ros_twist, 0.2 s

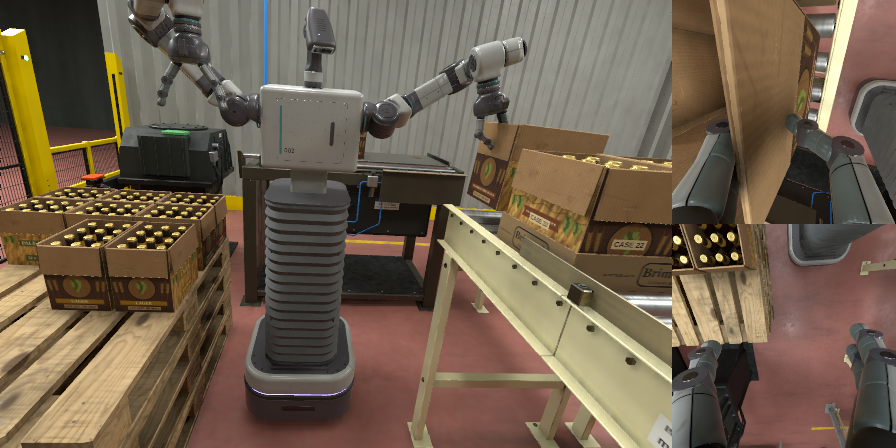R 395 -290 1275, 0 0 -100, 0 100 0, 126, tips 0 -75 146, 12 74 147, -12 74 147. L 309 547 1218, 0 33 -94, 0 -94 -33, 1, tips 0 9 145, 12 -9 146, -12 -9 146. Camera 1294 16 1289, -94 7 -33, 5 100 7

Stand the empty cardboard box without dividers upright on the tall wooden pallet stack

right_twist: {linear: {x: 0.000, y: 0.000, z: 0.000}, angular: {x: 0.00, y: 0.00, z: 0.00}}
right_gripper: {position: 0.126}
right_thumb: {thumb_x: 0.000, thumb_y: 0.000, thumb_z: 0.000}
right_index: {index_x: 0.000, index_y: 0.000, index_z: 0.000}
right_middle: {middle_x: 0.000, middle_y: 0.000, middle_z: 0.000}
left_twist: {linear: {x: 0.000, y: 0.000, z: 0.000}, angular: {x: 0.00, y: 0.00, z: 0.00}}
left_gripper: {position: 0.000}
left_thumb: {thumb_x: 0.000, thumb_y: 0.000, thumb_z: 0.000}
left_index: {index_x: 0.000, index_y: 0.000, index_z: 0.000}
left_middle: {middle_x: 0.000, middle_y: 0.000, middle_z: 0.000}
